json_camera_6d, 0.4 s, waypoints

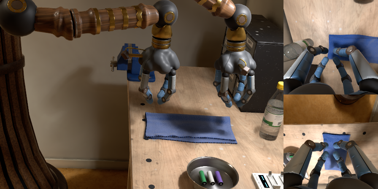R 45 7 1215, -8 88 46, 68 -29 67, 30, tips 0 -25 179, 25 0 179, 0 25 179, -24 0 179. L 312 19 1240, 5 92 39, -67 32 -67, 30, tips 0 25 179, 25 0 179, 0 -25 179, -25 0 179. Camera 1586, 8 -88 -46
{"right": {"position": [0.045, 0.007, 1.215], "rotation": [-0.728, -0.368, 0.579, 0.681, -0.291, 0.672], "gripper": 0.030, "thumb": [0.000, -0.025, 0.179], "index": [0.025, 0.000, 0.179], "middle": [0.000, 0.025, 0.179], "ring": [-0.024, 0.000, 0.179]}, "left": {"position": [0.312, 0.019, 1.240], "rotation": [0.738, 0.234, -0.633, -0.673, 0.318, -0.668], "gripper": 0.030, "thumb": [0.000, 0.025, 0.179], "index": [0.025, 0.000, 0.179], "middle": [0.000, -0.025, 0.179], "ring": [-0.025, 0.000, 0.179]}}

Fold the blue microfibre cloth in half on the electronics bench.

{"right": {"position": [0.046, -0.001, 1.213], "rotation": [-0.721, -0.370, 0.586, 0.688, -0.283, 0.668], "gripper": 0.030, "thumb": [0.000, -0.025, 0.178], "index": [0.026, -0.001, 0.179], "middle": [0.000, 0.026, 0.179], "ring": [-0.024, 0.000, 0.179]}, "left": {"position": [0.313, 0.008, 1.239], "rotation": [0.739, 0.241, -0.629, -0.673, 0.319, -0.668], "gripper": 0.030, "thumb": [0.000, 0.025, 0.179], "index": [0.025, 0.000, 0.179], "middle": [0.000, -0.025, 0.179], "ring": [-0.024, 0.000, 0.179]}}
